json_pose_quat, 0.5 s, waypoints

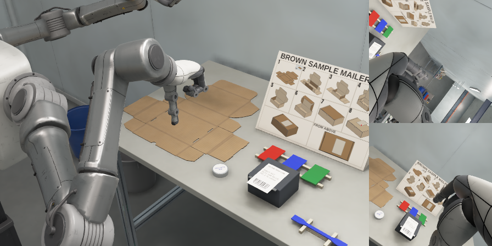R 298 -497 1263, 19 2 -98, 98 7 20, 73, tips 9 -10 133, 16 112 134, 6 47 81, -10 44 71. L 663 -142 1387, -9 -80 59, -33 58 74, 73, tips 9 10 133, 17 -112 134, 6 -47 80, -11 -44 72. Base. Camera -355 -1162 1846, 57 60 -57, 68 -73 -8
{"right": {"position": [0.298, -0.497, 1.263], "rotation": [0.064, 0.678, 0.729, 0.075], "gripper": 0.073, "thumb": [0.009, -0.010, 0.133], "index": [0.016, 0.112, 0.134], "middle": [0.006, 0.047, 0.081], "ring": [-0.010, 0.044, 0.071]}, "left": {"position": [0.663, -0.142, 1.387], "rotation": [0.882, 0.439, -0.113, 0.130], "gripper": 0.073, "thumb": [0.009, 0.010, 0.133], "index": [0.017, -0.112, 0.134], "middle": [0.006, -0.047, 0.080], "ring": [-0.011, -0.044, 0.072]}, "base": [0.000, 0.000, 0.000]}

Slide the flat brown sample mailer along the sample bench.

{"right": {"gripper": 0.072, "thumb": [0.009, -0.009, 0.134]}, "left": {"position": [0.776, -0.062, 1.306], "rotation": [0.811, 0.051, 0.577, -0.084], "gripper": 0.074, "index": [0.017, -0.112, 0.135]}}
